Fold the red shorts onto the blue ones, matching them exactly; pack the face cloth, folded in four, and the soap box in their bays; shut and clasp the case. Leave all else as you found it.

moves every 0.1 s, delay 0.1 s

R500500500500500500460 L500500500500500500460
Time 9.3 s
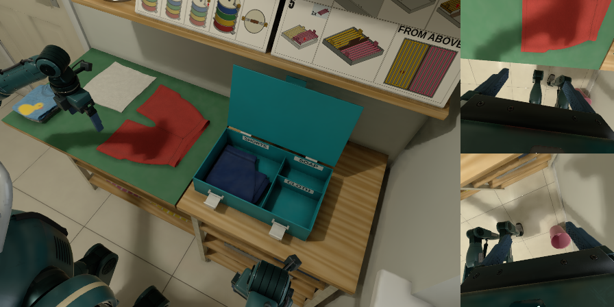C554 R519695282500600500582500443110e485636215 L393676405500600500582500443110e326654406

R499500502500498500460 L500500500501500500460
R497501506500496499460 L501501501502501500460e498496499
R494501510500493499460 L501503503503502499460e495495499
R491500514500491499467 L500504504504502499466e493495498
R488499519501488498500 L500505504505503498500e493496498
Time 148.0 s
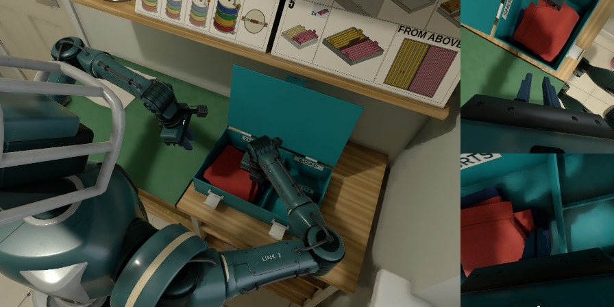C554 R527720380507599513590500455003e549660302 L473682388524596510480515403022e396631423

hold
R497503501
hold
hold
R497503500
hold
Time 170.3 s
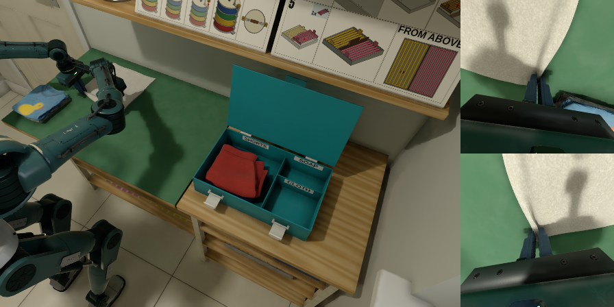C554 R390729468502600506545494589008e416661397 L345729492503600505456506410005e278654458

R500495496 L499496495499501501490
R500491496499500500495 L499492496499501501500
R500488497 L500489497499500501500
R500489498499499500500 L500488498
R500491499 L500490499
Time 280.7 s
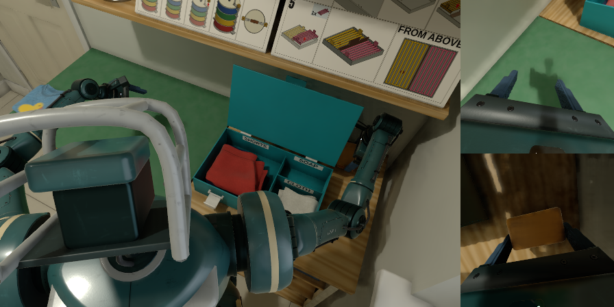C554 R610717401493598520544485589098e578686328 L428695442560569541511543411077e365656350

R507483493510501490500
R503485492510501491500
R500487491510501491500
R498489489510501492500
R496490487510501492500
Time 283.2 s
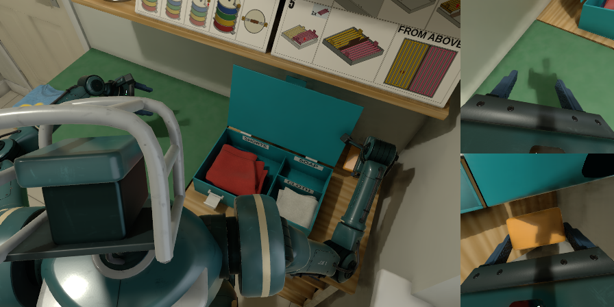C554 R609706391519585548537448577098e570698308 L433695444562569537506543410077e365656356

R495499515501497500500 B503508483
R495499516500496500500 B503509482
R495500517500496500500 B503509481
R495499518500496500500 B503510480
R494499518500496500500 B503510479
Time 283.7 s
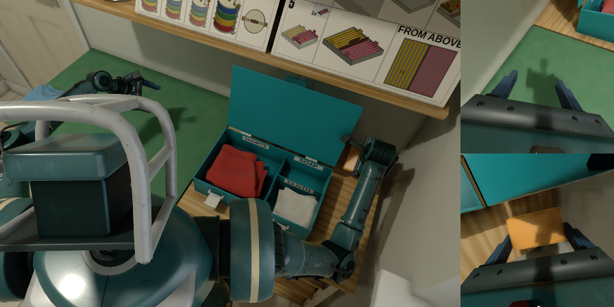C554 R609706391519585549537448577098e568695307 L440695447564569533499543410077e366656365

R494500519500496500500 B503511478
R494499520501495500500 B504511477
R494499521501495500500 B504511477
R494499521500495500500 B504511476
R494500522500495500500 B504512476
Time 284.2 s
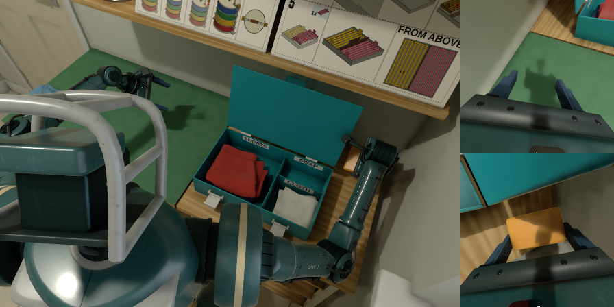C554 R610706391518585549537448577098e565692306 L448695451567569527492543410077e367656374

R494499522501495500500 B504512475
R493500522500495500500e498497518 B504512475
R493499522500495500500 B504512475
R493499523500495500500 B504513475
R493499522500495500500 B504513475
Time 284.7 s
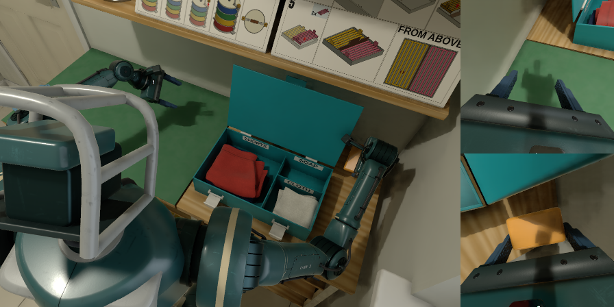C554 R610706391518585549537448577098e561690308 L457695453569569521483543411077e369656385

R493500522501496500500 B504512475
R494500522501496500500 B504511475
R494500521500495500500 B503511475
R494499521500495500500 B503512476
R494499521500495500500 B504512477
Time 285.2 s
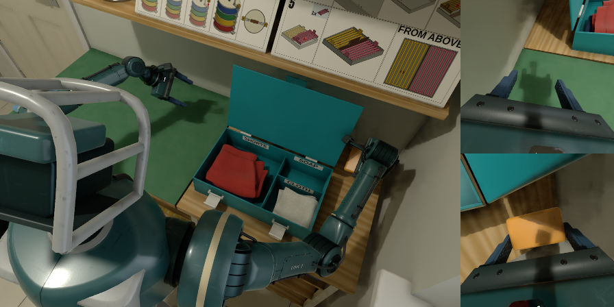C554 R610706390518585549538448577098e557686309 L466695454571569514475543413077e373656394

R494499520500496500500 B504511477
R494500520500496500500 B504511478
R495499518501496500500 B503510479
R495499518501496500500 B503510480
R495499517500496500500 B503509481
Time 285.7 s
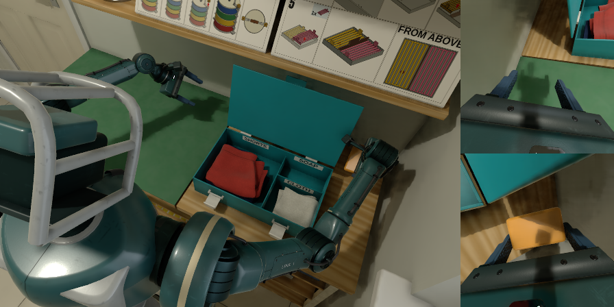C554 R610706390519585549538448576098e553683311 L474695455572569509468543416077e376656403

R495500516500496500500 B503509482
R496499515500497499500 B502508483
R496500513500497500500 B502508484
R496499513500497500500 B502507485
R496500512500497500500 B502506487
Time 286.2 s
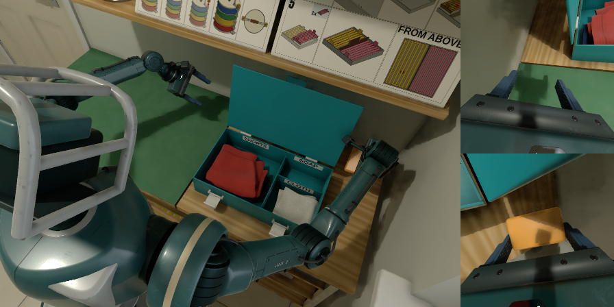C554 R610706390519585548538448577098e550681312 L480695455572569505464544418077e379656408

R497499510 B502505488
R498499508501499500500 B502505490
R498499508501498500500 B502505491
R498500507 B501504493
R499500505500499500500 B501503495
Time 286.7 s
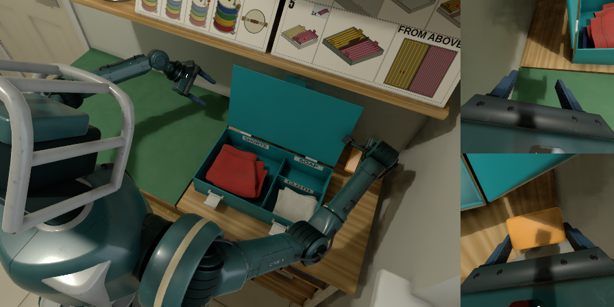C554 R610706390519585549538448576098e548679313 L484695456572569502460543419077e382656413

R499499503 B500501496
B500501497
hold
R500500500
hold
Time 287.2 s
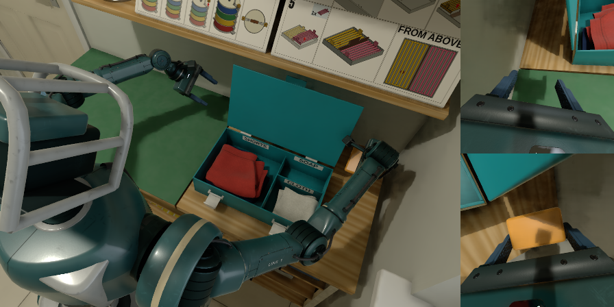C554 R610706390519585549539448576098e547679313 L485695455572569501460543420077e382656414

hold
hold
R498498496
R496496492
R493495488
R491494484501500499500
